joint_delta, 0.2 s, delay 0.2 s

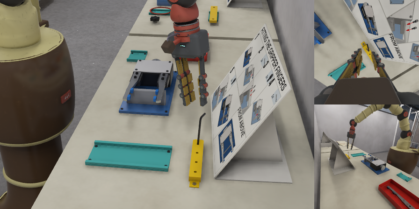R joints 13 27 26 75 0 42 -87, 724 -160 151, 17 -4 -98, 95 -26 18, 32. Torso joints 254. Base. Camera 984 -1097 691, -32 80 -50, 93 36 -1

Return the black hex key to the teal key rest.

R505421547582505360628501 B500500500
